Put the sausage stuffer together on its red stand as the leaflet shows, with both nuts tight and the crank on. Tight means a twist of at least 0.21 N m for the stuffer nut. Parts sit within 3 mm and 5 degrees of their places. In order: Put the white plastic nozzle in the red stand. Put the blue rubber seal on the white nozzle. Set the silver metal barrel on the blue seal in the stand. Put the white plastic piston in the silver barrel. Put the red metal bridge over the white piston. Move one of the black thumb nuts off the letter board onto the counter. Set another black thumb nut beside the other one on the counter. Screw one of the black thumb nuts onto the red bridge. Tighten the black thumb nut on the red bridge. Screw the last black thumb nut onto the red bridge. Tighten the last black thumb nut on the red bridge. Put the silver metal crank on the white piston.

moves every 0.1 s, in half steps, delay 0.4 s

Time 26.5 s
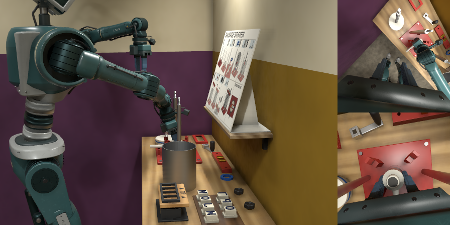C511 R511622651528596504515500401047e481543580 L470542678501600500561499421040e403501709

R501506498
R500506500
R500506500
R500506500
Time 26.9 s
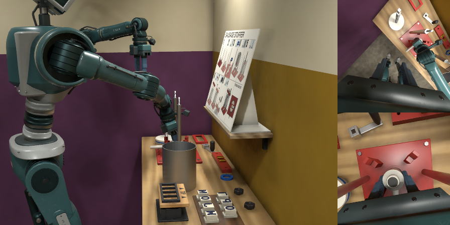C511 R511623651528596504515500401047e481544580 L470542678501600500561499421040e403501709

R500506500
R500506500
R500506500
R498506499
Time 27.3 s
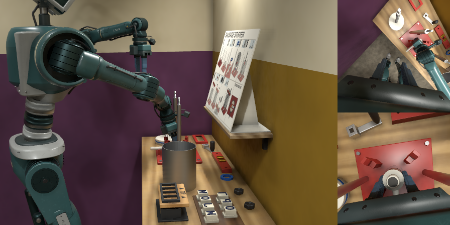C511 R511624651528596504515500401047e480544580 L470542678501600500561499421040e403501709

hold
R500500500
hold
hold
